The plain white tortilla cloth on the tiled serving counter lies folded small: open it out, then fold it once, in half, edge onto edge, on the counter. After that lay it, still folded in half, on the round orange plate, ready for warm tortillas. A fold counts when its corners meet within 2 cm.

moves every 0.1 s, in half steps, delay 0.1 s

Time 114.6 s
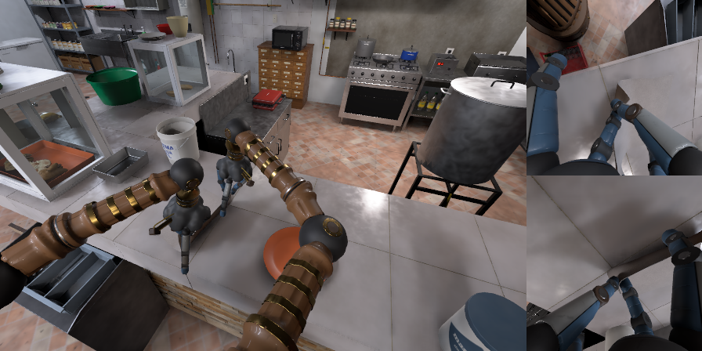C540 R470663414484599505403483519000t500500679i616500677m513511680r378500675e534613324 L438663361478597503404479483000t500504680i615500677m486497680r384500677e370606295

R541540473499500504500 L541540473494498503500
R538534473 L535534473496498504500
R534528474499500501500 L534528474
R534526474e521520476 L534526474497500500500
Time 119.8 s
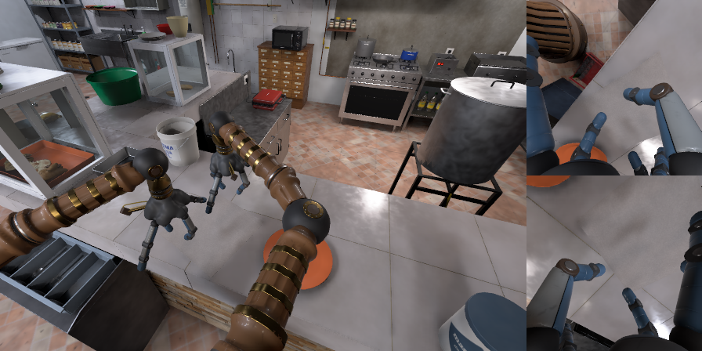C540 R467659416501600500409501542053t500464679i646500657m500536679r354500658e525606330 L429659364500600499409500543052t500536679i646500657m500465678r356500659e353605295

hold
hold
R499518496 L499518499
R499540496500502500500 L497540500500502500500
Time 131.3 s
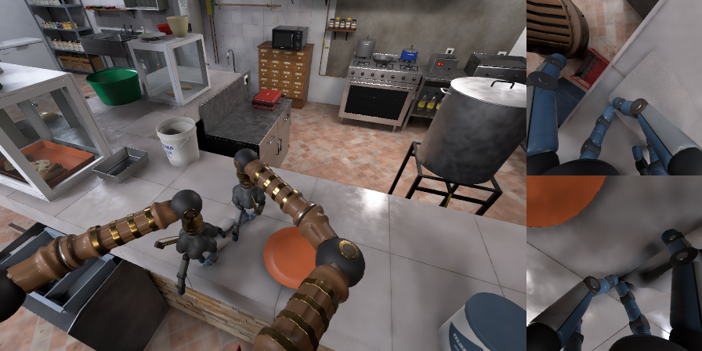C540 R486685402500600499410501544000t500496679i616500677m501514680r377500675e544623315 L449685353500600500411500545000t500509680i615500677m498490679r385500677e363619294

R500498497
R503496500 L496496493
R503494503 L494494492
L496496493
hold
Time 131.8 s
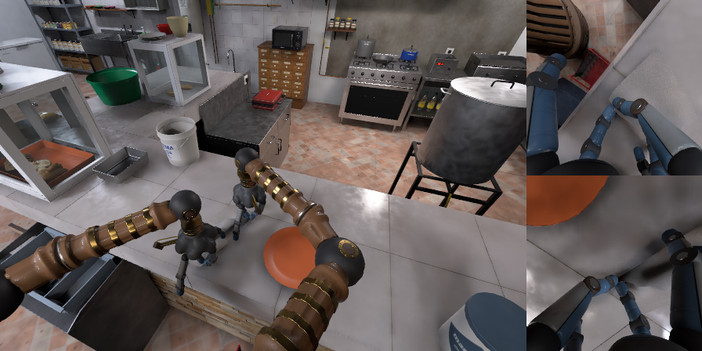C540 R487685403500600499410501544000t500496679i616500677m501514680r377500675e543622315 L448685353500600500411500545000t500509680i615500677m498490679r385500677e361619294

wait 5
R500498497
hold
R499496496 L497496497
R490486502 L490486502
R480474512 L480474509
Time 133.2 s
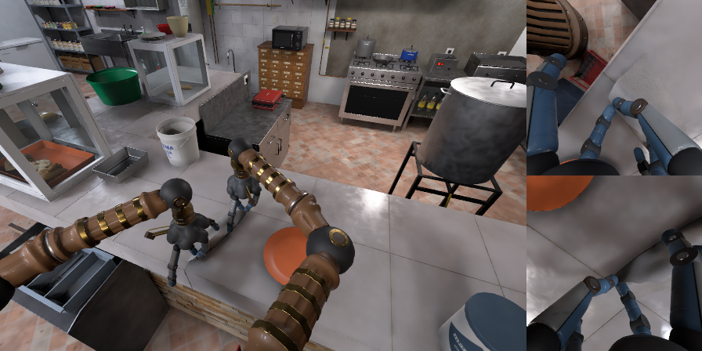C540 R480675408500600499410501544000t500496679i616500677m503514680r377500675e537617322 L441675358500600500411500545000t500509680i615500677m498490679r385500677e358614294

R465456522e461468531 L465458522
R463454526 L461456526
R461456526 L459456527
R459454527 L461454526
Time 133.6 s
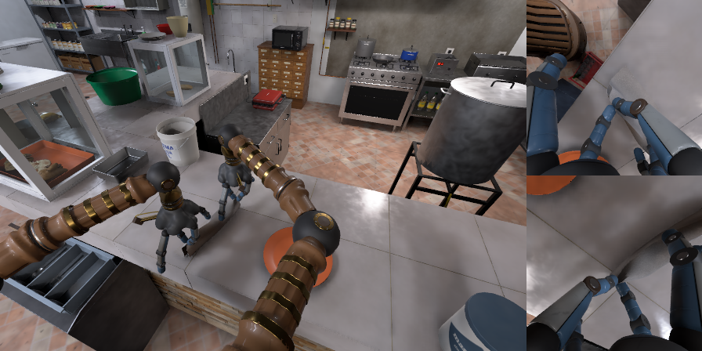C540 R473667414500600499410501544000t500496678i616500677m503514681r377500675e531612327 L434667364500600500411500545000t500508680i615500677m498490679r385500677e356610295

R459456527 L461456526
R459456527 L459456527
R461462523 L461460526m502520488
R465466522e449474523 L465468522
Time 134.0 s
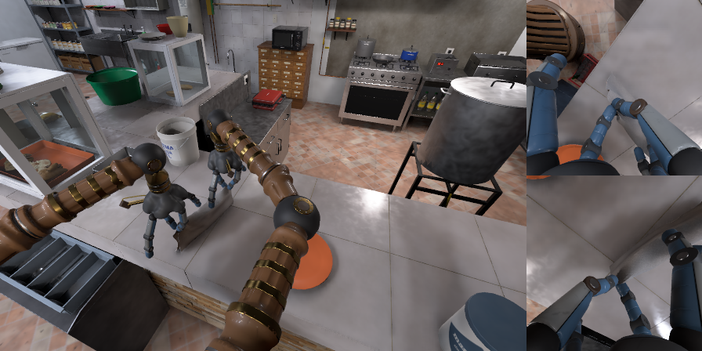C540 R464658421500600499410501544000t500496678i616500677m503514681r377500675e520606333 L425658371500600499411500545000t500507679i615500677m498491679r385500677e354604295

R466470523e446476520 L466472520
R465472522e444480520 L465472522e516488501
R465472522 L465474522
R465472522 L465476522
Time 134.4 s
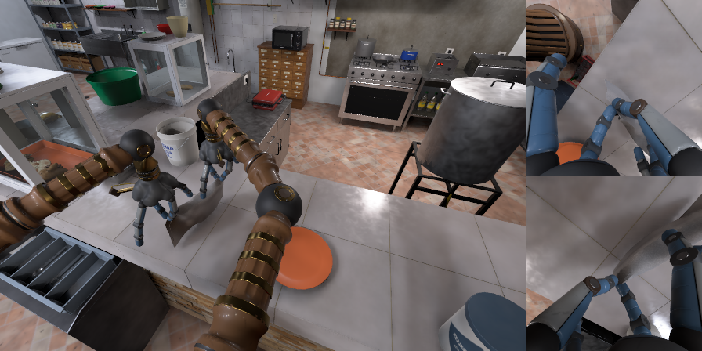C540 R456652426500600499410501544000t500496678i616500677m503514681r377500675e509600337 L417652376500600499411501545000t500507680i615500677m498491679r385500677e354599295

R466474520 L466474520
R472478517 L470478516
R483484509 L483486509
R493492499 L494494500
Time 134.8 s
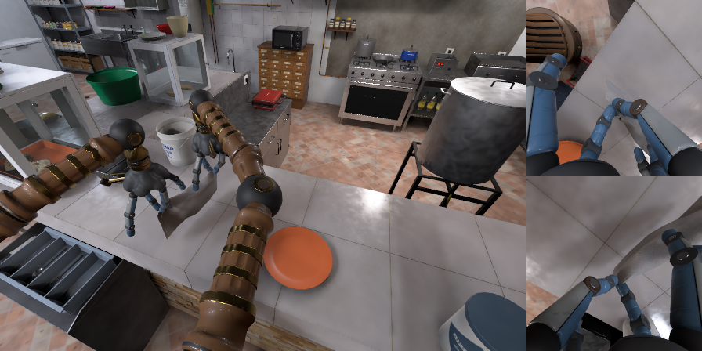C540 R449647432500600499410501544000t500496678i616500677m503514681r377500675e497596341 L410647382500600499411501545000t500507680i615500677m498491679r385500677e355595295

hold
hold
hold
hold
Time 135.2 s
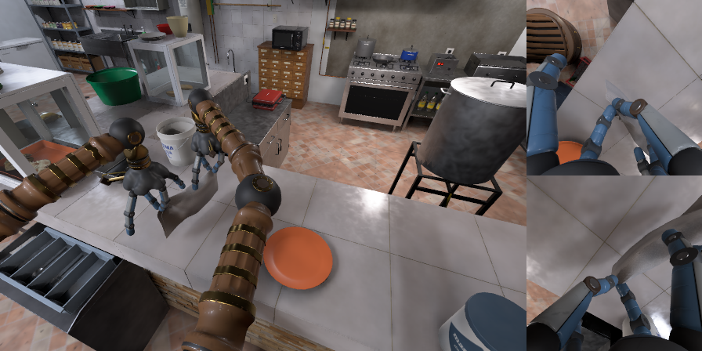C540 R450647432500600499410501544000t500496678i616500677m503514681r377500675e497596340 L411647382500600500411500545000t500507680i615500677m498491679r385500677e355595295

R496498496 L496498496
R496498496 L494498494
hold
hold
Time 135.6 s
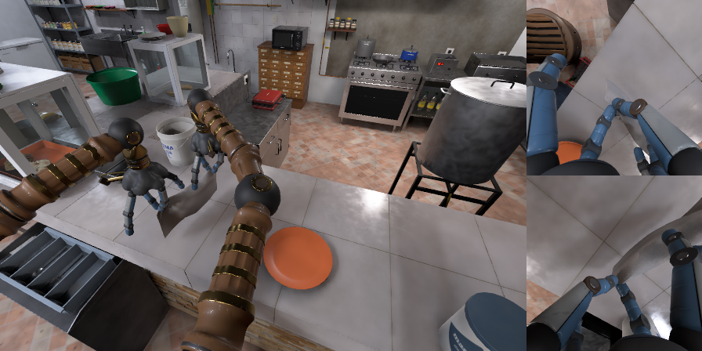C540 R449647432501600499410501544000t500496678i616500677m503514681r377500675e497596341 L410647382500600500411500545000t500507680i615500677m498491679r385500677e354595295

hold
hold
hold
hold
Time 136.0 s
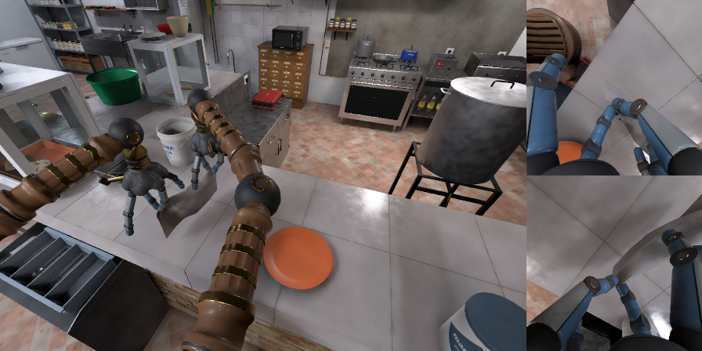C540 R449647432500600499410501544000t500496678i616500677m503514681r377500675e497596340 L410647382500600500411500545000t500507680i615500677m498491679r385500677e354595295

hold
hold
hold
hold
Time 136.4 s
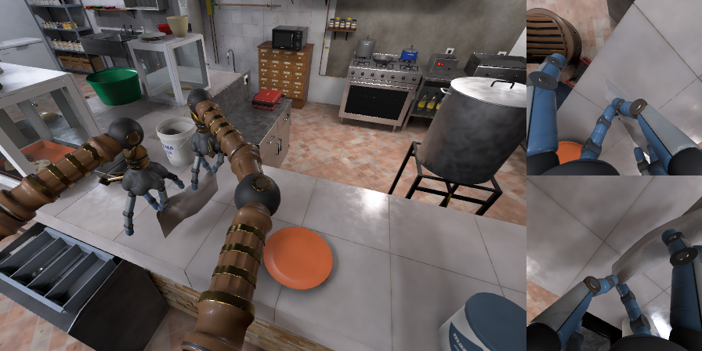C540 R449647432500600499410501544000t500496678i616500677m503514681r377500675e497596341 L410647382500600500411500545000t500507680i615500677m498491679r385500677e354595295

hold
hold
hold
hold
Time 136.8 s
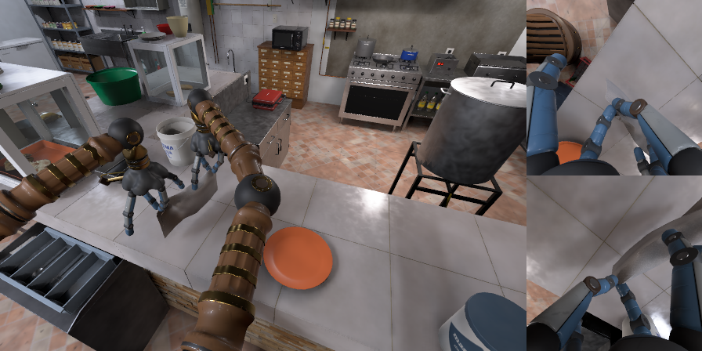C540 R449647432500600499410501544000t500496678i616500677m503514681r377500675e497596341 L410647382500600500411500545000t500507680i615500677m498491679r385500677e354595295

hold
hold
hold
hold
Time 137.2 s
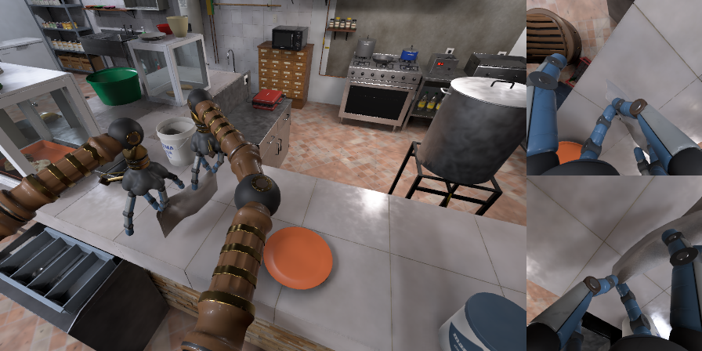C540 R449647432500600499410501544000t500496678i616500677m503514681r377500675e497596341 L410647382500600500411500545000t500507680i615500677m498491679r385500677e354595295

hold
hold
hold
hold
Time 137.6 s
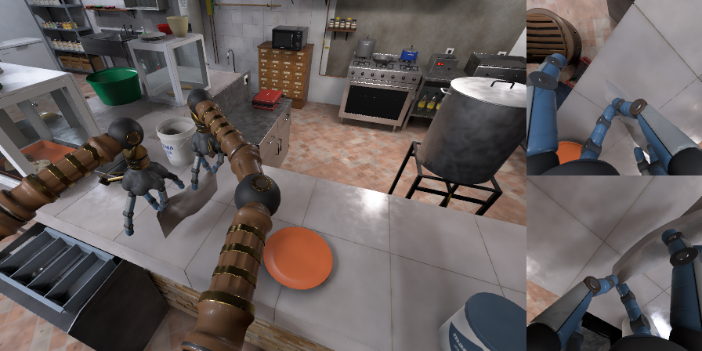C540 R449647432500600499410501544000t500496678i616500677m503514681r377500675e497596341 L410647382500600500411500545000t500507679i615500677m498491679r385500677e354595295

hold
hold
hold
hold
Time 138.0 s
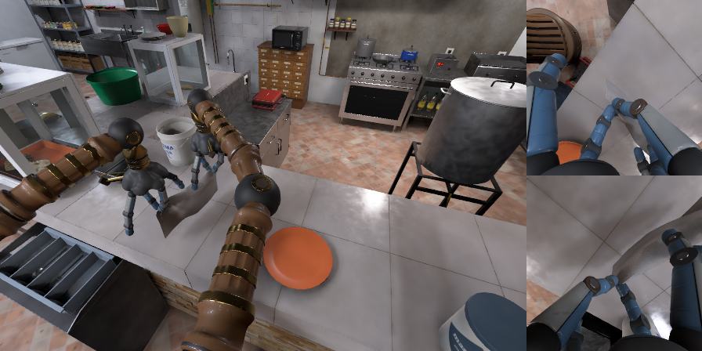C540 R449647432500600499410501544000t500496678i616500677m503514681r377500675e497596341 L410647382500600500411500545000t500507679i615500677m498491679r385500677e354595295

hold
hold
hold
hold
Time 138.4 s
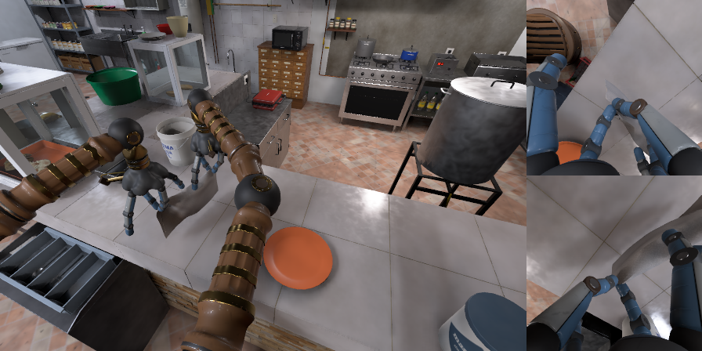C540 R449647432500600499410501544000t500496678i616500677m503514681r377500675e497596341 L410647382500600500411500545000t500507679i615500677m498491679r385500677e354595295

hold
hold
hold
hold
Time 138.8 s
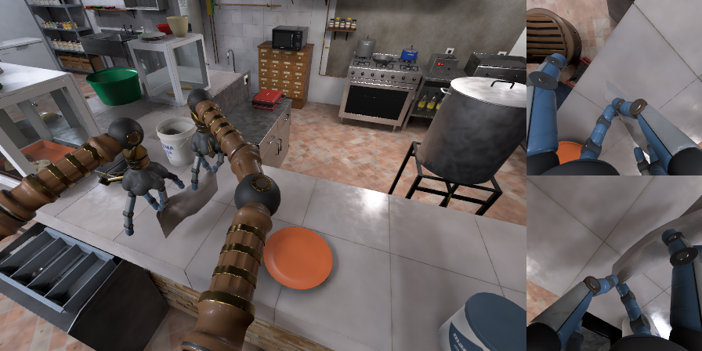C540 R449647432500600499410501544000t500496678i616500677m503514681r377500675e497596341 L410647382500600500411500545000t500507679i615500677m498491679r385500677e354595295

hold
hold
hold
hold
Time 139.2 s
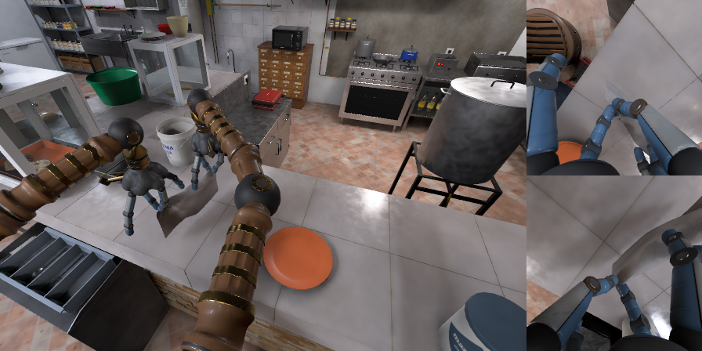C540 R449647432500600499410501544000t500496678i616500677m503514681r377500675e497596341 L410647382500600500411500545000t500507679i615500677m498491679r385500677e354595295

hold
hold
hold
hold
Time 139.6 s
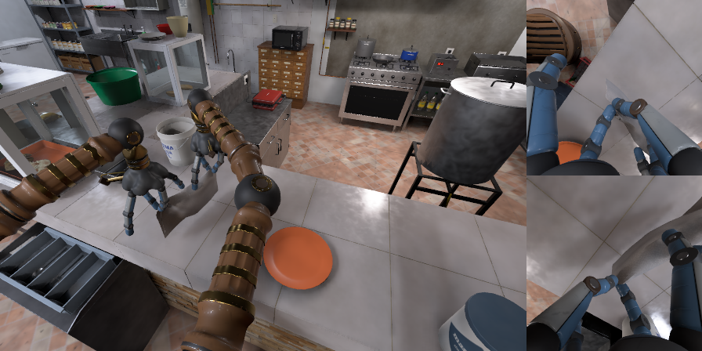C540 R449647432500600499410501544000t500496678i616500677m503514681r377500675e497596341 L410647382500600500411500545000t500507679i615500677m499491679r385500677e354595295

hold
hold
hold
hold
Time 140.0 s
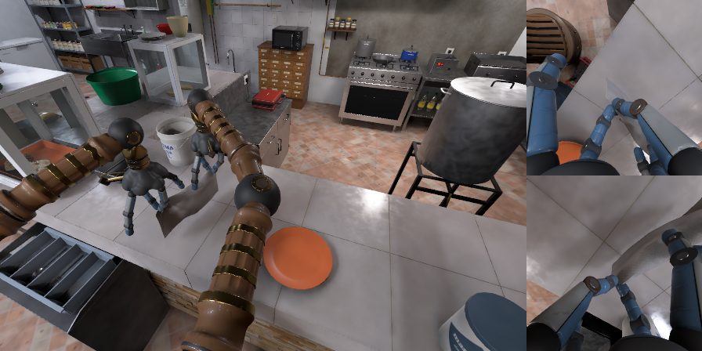C540 R449647432500600499410501544000t500496678i616500677m503514681r377500675e497596341 L410647382500600500411500545000t500507679i615500677m499491679r385500677e354595295

hold
hold
R500512494 L500514494
R503528491 L503530491
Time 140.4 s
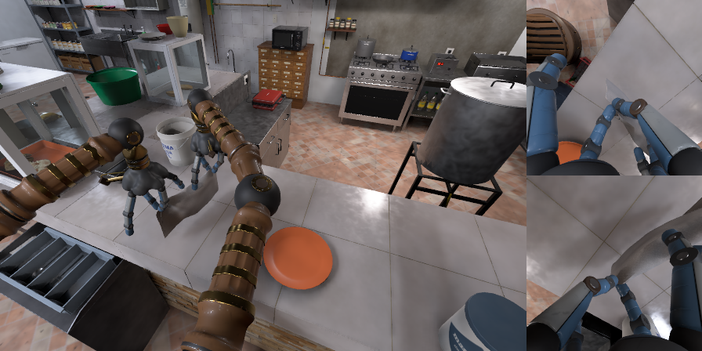C540 R449647432501600499410501544000t500496678i616500677m503514681r377500675e497596341 L410647382500600500411500545000t500507679i615500677m499491679r385500677e354595295

R513534484 L513534484
R525532477e530522493 L525530477
R536526469e545522488 L535526467
R542522463e551522483 L542524460
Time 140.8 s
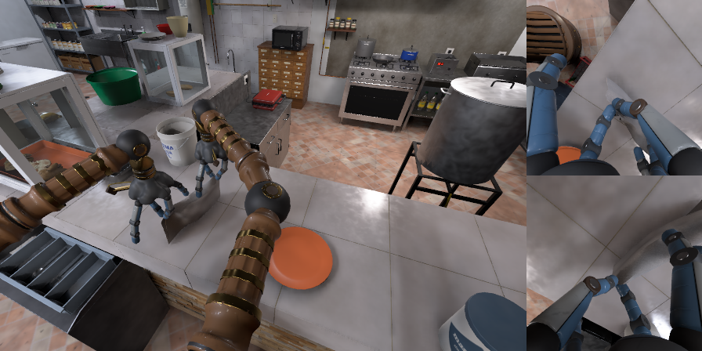C540 R454656428501600500410501545000t500497678i616500677m503514681r377500675e507602338 L415656378500600500411500545000t500507679i615500677m499491679r385500677e352601295

R542522460 L542524460
R541522461 L542524463
R541522464 L541524464
R541526464 L541528464
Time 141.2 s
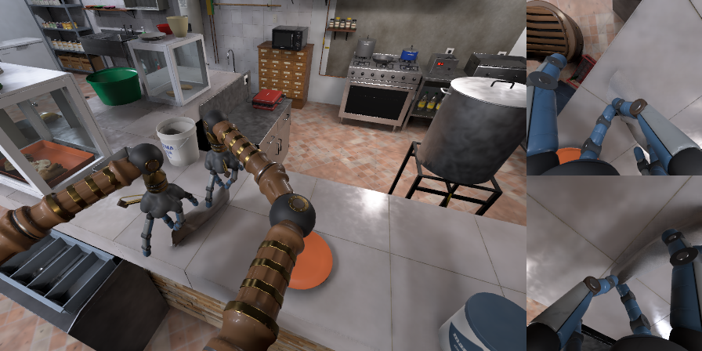C540 R463661421501600500410500544000t500497678i616500677m503514681r377500675e517605334 L424661371500600500411500545000t500507679i615500677m499491679r385500677e353605295

R541528464 L538528464
R539532466 L538530464
R538532467e532524478 L536534466
R536532469e532522476 L536534466
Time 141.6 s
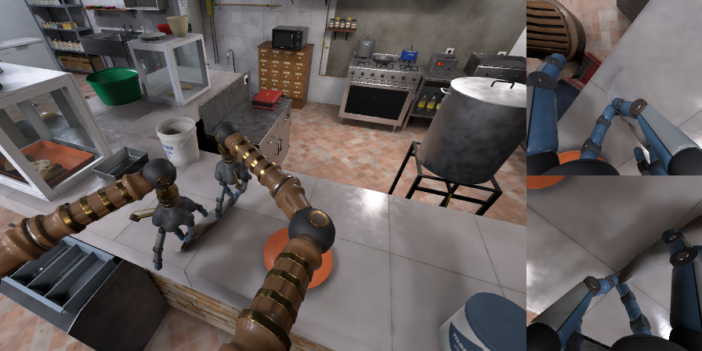C540 R473669413501600500410501544000t500497678i616500677m503514681r377500675e531613326 L434669363500600500411500545000t500507680i615500677m499491679r385500677e355610295

R532532470e527524479 L532532470
R527530473e522524480 L528530474
R524528476e518520484 L524528476
R524526479e515516487 L522528477
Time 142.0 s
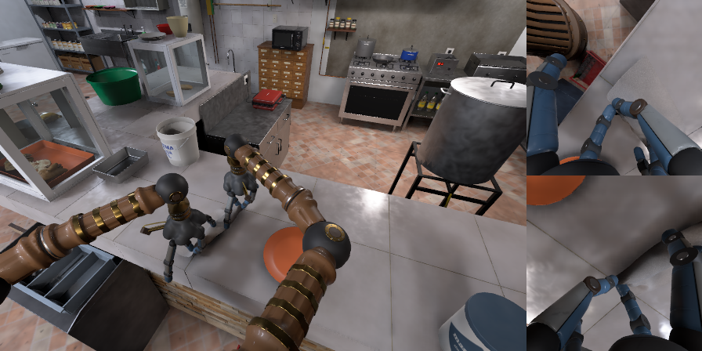C540 R479676408500600500410500544000t500497678i616500677m503514681r377500675e536616322 L441676358500600500411500545000t500507679i615500677m499491679r385500677e357613294

R520526480 L521526479
R521526481 L520526480
R520524480 L520526480
R518520481 L517522483
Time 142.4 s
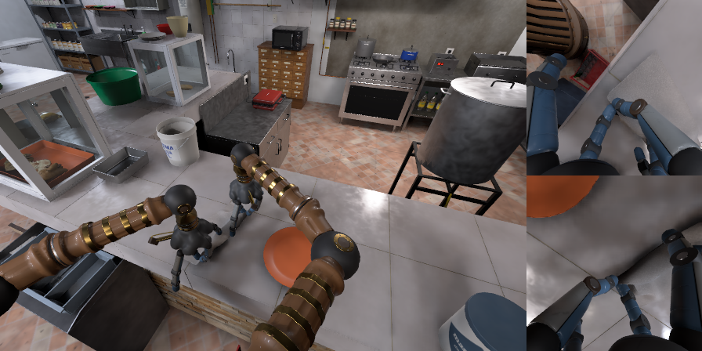C540 R485683404500600499410501544000t500497678i616500677m503514681r377500675e542621317 L446683354500600500411500545000t500507679i615500677m499491679r385500677e360618294

R510512487 L510512487
hold
L497498497
R499496499
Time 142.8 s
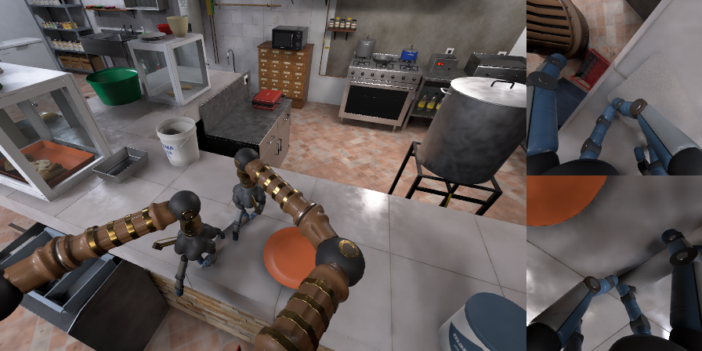C540 R487685402500600499410501544000t500496678i616500677m503514681r377500675e543623315 L448685352500600500411500545000t500507679i615500677m499491679r385500677e361619294

hold
hold
L501498496
R503496497 L503498497
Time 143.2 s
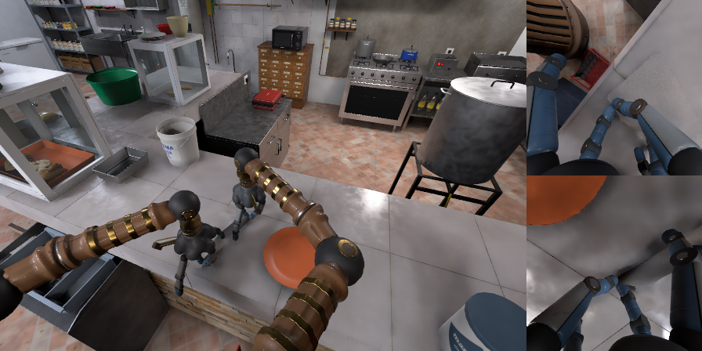C540 R487685403500600499410501544000t500497678i616500677m503514681r377500675e543623315 L448685352500600500411500545000t500507679i615500677m499491679r385500677e361619294

hold
hold
hold
R496500496 L499500499
hold
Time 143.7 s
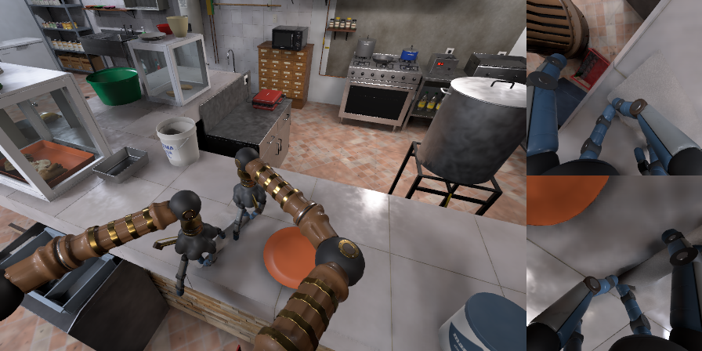C540 R487684403500600499410501544000t500497678i616500677m503514681r377500675e544622315 L448685353500600500411500545000t500507679i615500677m499491679r385500677e361619294

R497500494 L500500497
hold
hold
hold
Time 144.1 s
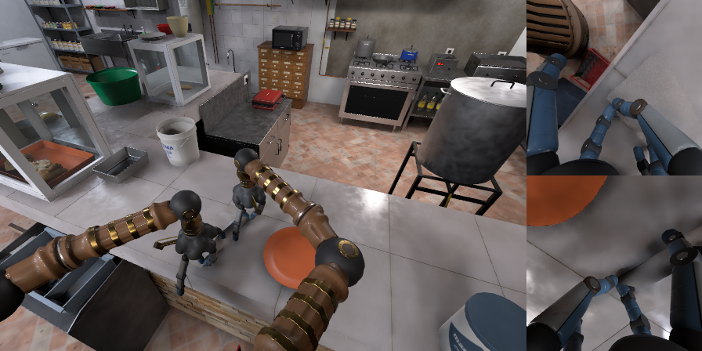C540 R487685402500600499410501544000t500497678i616500677m503514681r377500675e544623315 L448685353500600500411500545000t500507679i615500677m499491679r385500677e362619294

Rt500511493i501500499m497479487r493500495 Lt500488492i502500499m501518488r498500499
Rt500501497i512500494m497488492r491500494 Lt500496495i512500494m501508493r488500494
Rt500488500i524500486m497501496r484500489 Lt500508499i521500489m501494498r476500486
Rt500483501m497507498r476500482 Lt500514500i523500486m501488500r478500486
Rt500482501i516500489m497509499r480500484 Lt500514501i518500487m501487501r484500489
Rt500490501i511500491m499509502r489500490 Lt500509501i508500494r489500491
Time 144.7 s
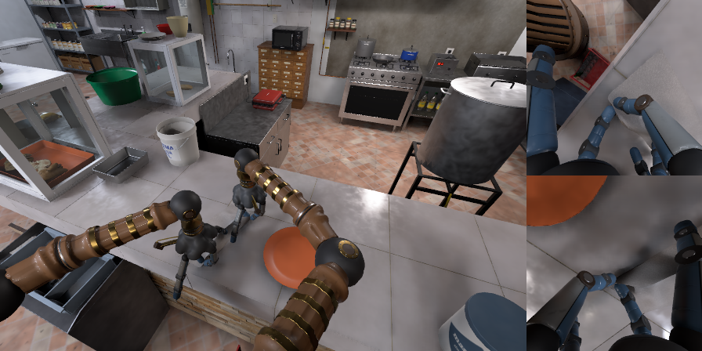C540 R487685402500600499410501544008t500487678i635500666m500514677r366500668e544623315 L448685353500600500411500545007t500514678i635500667m500487677r365500667e362619294

Rt500497500m500504501r496500496 Lt500503500i505500495m500496501
Rm500501501 Li505500496r495500496
Lt500499500i505500495
hold
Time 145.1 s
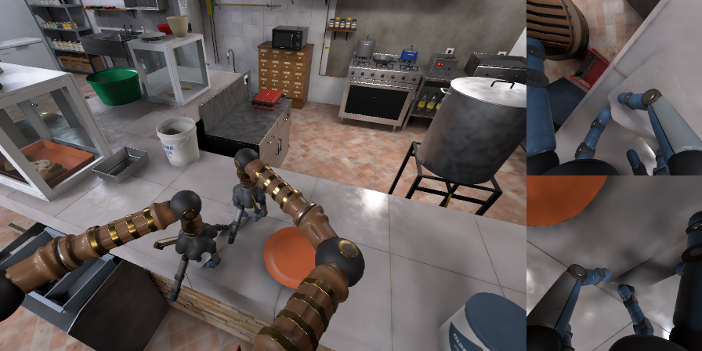C540 R487685402500600499410501544025t500477679i645500658m500522679r354500657e544623315 L448685353500600500411500545025t500522679i642500661m500478679r355500658e362619294

Li502500498
hold
hold
R497498494 L499498499
R494498492
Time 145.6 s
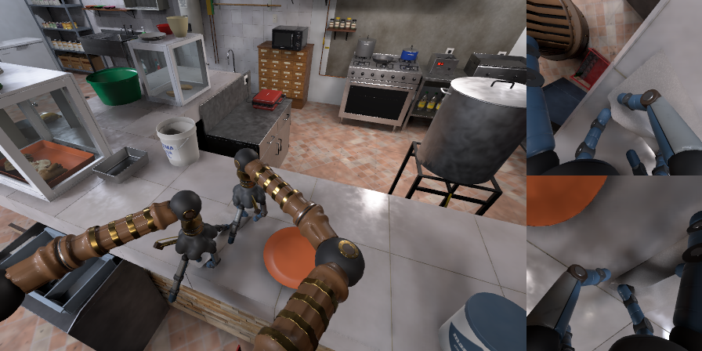C540 R487685402500600499410501544025t500478679i646500658m500522679r354500657e544623315 L448685353500600500411500545024t500522679i646500657m500478679r354500657e362619294

L500498497
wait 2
R499496496
Rt500502500m500497500 Lt500497500m500503500
Rt500505500m500495500 Lt500495500m500505500
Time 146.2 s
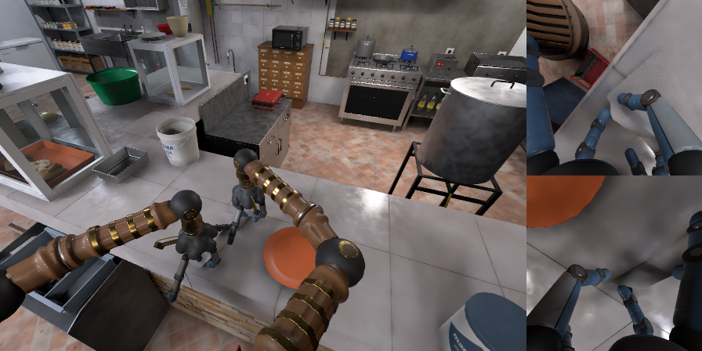C540 R486685402500600499410501544024t500478679i646500658m500522679r354500657e544623315 L449685353500600500411500545023t500521679i646500657m500478679r354500657e362619294

Rm500495500 Lt500495500m500506500
Rt500505500m500494500 Lt500495500m500506500
Rt500505500m500494500 Lt500495500m500506500
Rt500505500m500494499 Lt500495500m500506500
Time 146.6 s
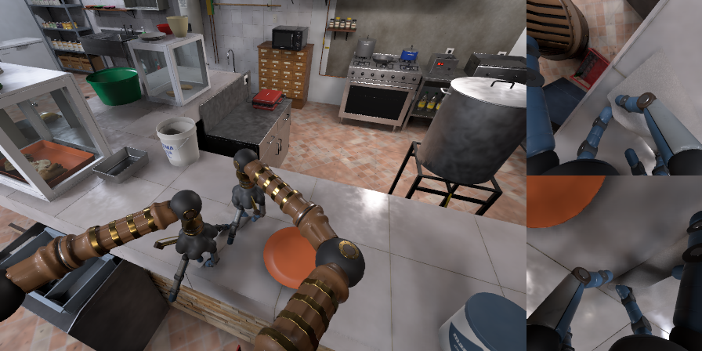C540 R486685402500600499410501544014t500483679i646500658m500516679r354500657e544623315 L449685353500600500411500545012t500515679i646500657m500484679r354500657e362619294

Rt500505500m500494499 Lt500495500m500506500
Rt500505500m500494500 Lt500494500m500507499
Rt500505500m500495500 Lt500494499m500508500
Rt500505500m500494501 Lt500494500m500508501
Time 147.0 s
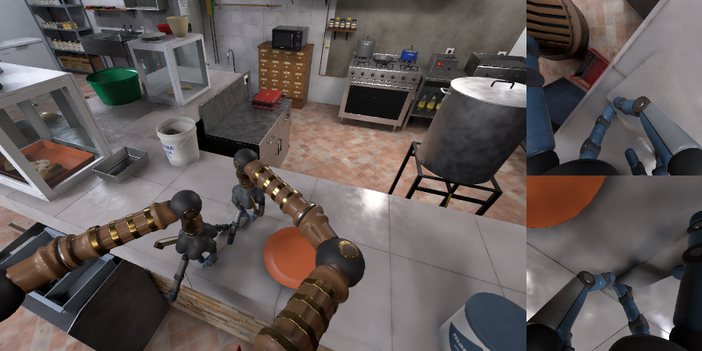C540 R486685402500600499410501544002t500489679i646500658m500510680r354500657e544623315 L449685353500600500411500545001t500510680i646500657m500489680r354500657e362619294

Rt500506499m500492500 Lt500492500m500509499
Rt500508499m500491499 Lt500492496i499500501m500513494r501500501
Rt500509498m500492496 Lt500486491i494500506m500523488r505500504
Rt500512493i496500503m500483492r504500504 Lt500482488i492500506m500529484r509500507
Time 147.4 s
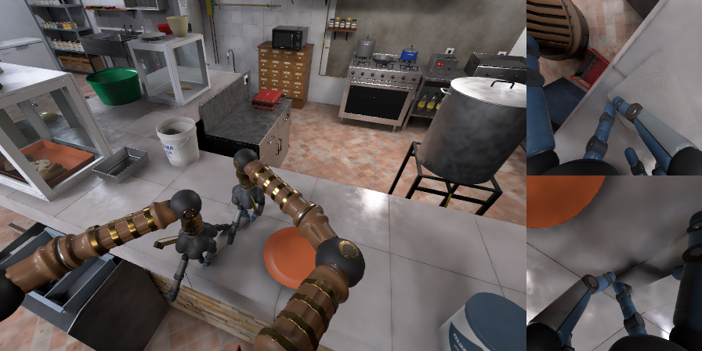C540 R486685402500600499410501544000t500490682i646500658m500510683r354500657e544623315 L448685353500600500411500545000t500510683i646500658m500491683r354500658e362619294

Rt500516490i493500506m500474487r507500506 Li492500506r508500507
Rt500517489i492500506m500471485r508500506 Li492500506r508500506
Ri492500506r508500506 Li492500506r508500506
Ri492500506r508500506 Li492500505r508500506
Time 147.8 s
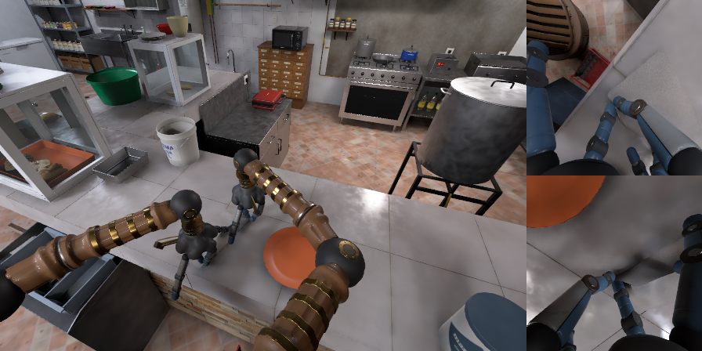C540 R486685402500600499410501544000t500488682i639500663m500507683r361500663e544623315 L449685353500600500411500545000t500511682i636500665m500492683r364500666e362619294

R500500497i492500505r508500505 Li492500505r503500502
Ri492500505r508500505 Li492500505
Ri492500505r508500505 Li492500505
R500496497i492500505r508500505 L497498497i491500505r501500501
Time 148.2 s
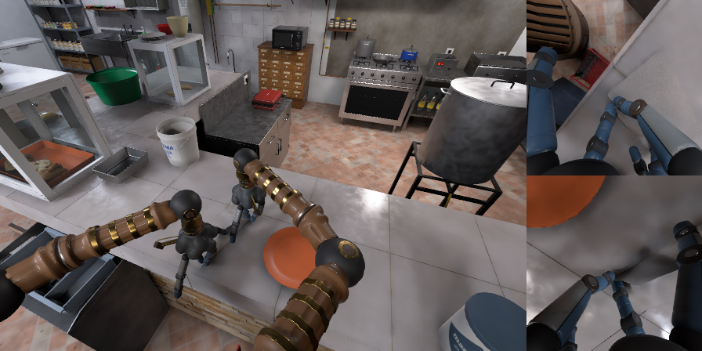C540 R486685402500600499410501544000t500488683i628500670m500507682r371500670e544623315 L449685353500600500411500545000t500511682i625500673m500492683r371500671e362619294

R499482499i492500505r508500505 L496482499i492500504r503500502
R494464500i491500504r509500504 L494464500
R492448500i493500504r508500504e492474511 L492450500i496500502r501500500
R494442500i494500502r506500503e490464516 L492442500
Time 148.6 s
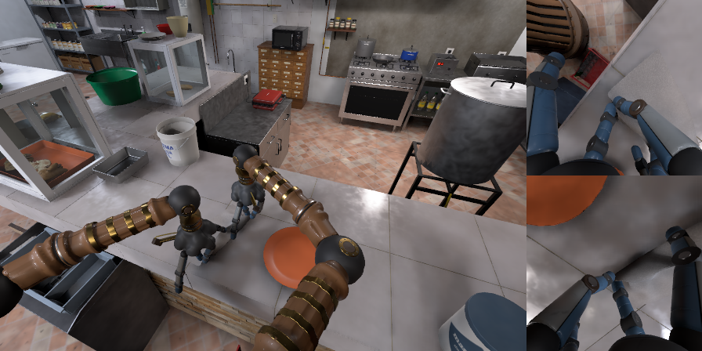C540 R485680402500600499410501544000t500488682i619500675m499507682r380500675e543621316 L448680354500600500411500545000t500511682i618500676m500492683r373500672e362617294

R501440501500502500500 L499440499r501500500
R513442501 L510444498500502500500r504500502
R534448500500502500500 L530448501500504500500r506500503
R555452495500504500500 L550452501500504500500r506500503
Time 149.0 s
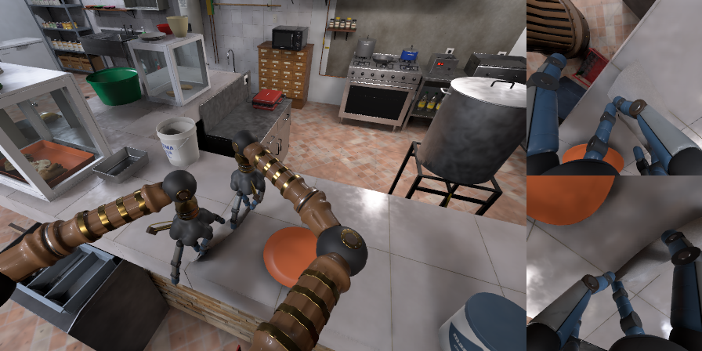C540 R489666403500600499411501546000t500489682i615500677m499507682r384500677e544613316 L450666355500600500411500546000t500511682i616500677m500492683r377500674e365609295

R568454494500506500500e524464481 L559454499500504500500r505500502
R569456492500506500500e527442479 L559456499501506501500r504500502
R569456492500504500500e525450480 L558458501501506501500r504500502
R568456494500504500500 L558458498501504499500r503500501
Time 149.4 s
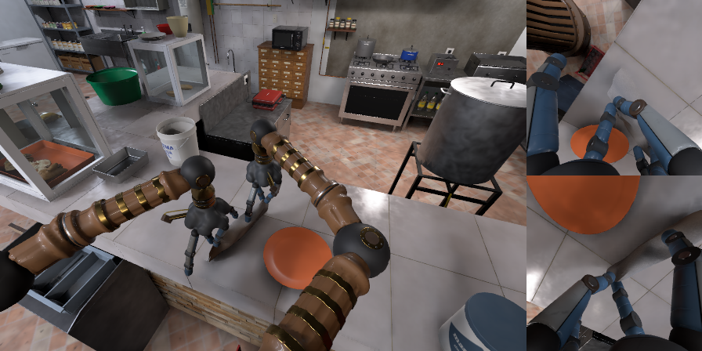C540 R503658403500600500413500549000t500489682i615500677m498507682r384500677e550605312 L462658355499600499413500549000t500511682i616500677m500493682r382500676e377603294

R566458495500506500500 L557458499501504499500
R564460495500506500500 L555460501503506500500
R551468494 L547468498
R540474494500502497500 L532476495503502500500
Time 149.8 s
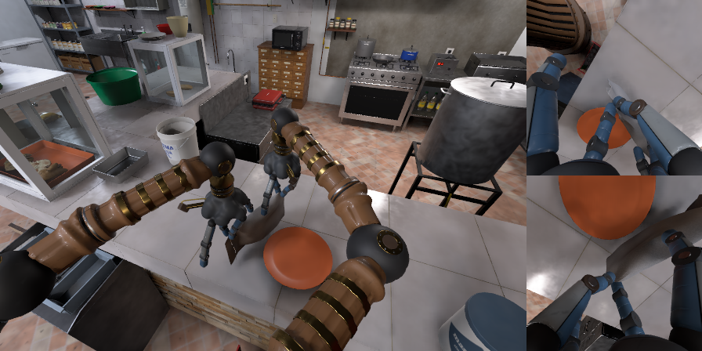C540 R517649402499600499415500552000t500489682i615500677m498507682r384500677e555600307 L475649356500600499415500553000t500511682i616500677m500493682r384500677e394596290

R518484496e500488497 L514486497
R501492496500502500500
L494498494
hold
